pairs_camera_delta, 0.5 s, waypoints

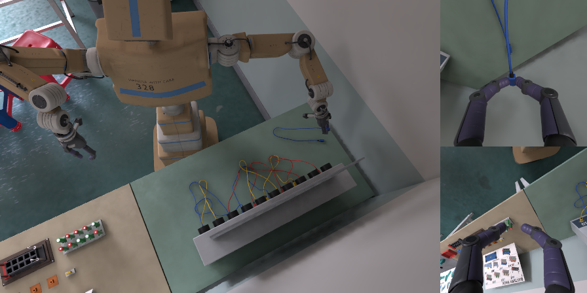R -515 39 1022, -2 52 85, 99 14 -6, 25, tips 0 -21 146, 0 21 147. L 527 -92 1323, 48 40 78, 23 -92 33, 6, tips 0 9 145, 0 -13 145. Base. Camera 2144, 1 -35 -94

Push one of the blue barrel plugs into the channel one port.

R: position x=+0 y=+0 z=+0 rotation rx=-0.1 ry=+0.0 rz=+0.0 grip=-1 thumb thumb_x=+0 thumb_y=+0 thumb_z=+0 index index_x=+0 index_y=+0 index_z=+0 | L: position x=-22 y=+54 z=-39 rotation rx=-0.2 ry=+11.1 rz=+31.1 grip=-6 thumb thumb_x=+0 thumb_y=-16 thumb_z=-8 index index_x=+0 index_y=+23 index_z=-12 | base forward=+0 left=+0 turn_left=+0.0
